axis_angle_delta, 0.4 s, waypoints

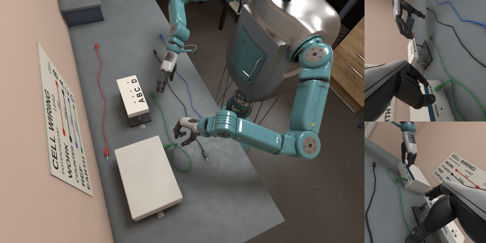R 526 -12 1003, 24 24 -94, 66 67 34, 96, tips 15 -12 123, 21 106 124, 4 106 125. L 569 261 998, 45 15 -88, -32 95 0, 13, tips 15 -27 124, 16 -67 125, 6 -43 74. Base. Camera 725 553 1711, -24 -44 -87, -92 38 6

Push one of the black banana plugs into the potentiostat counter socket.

right position: 0.0 0.0 0.0; thumb: 0.0 0.0 0.0
left position: -3.7 3.2 -0.6; rotation: 0.02 -0.01 1.00 26.6; gripper: 1.2; thumb: 0.0 0.0 0.0; index: 0.0 0.0 0.0; middle: 0.0 0.0 0.0
base: 0.0 0.0 0.0
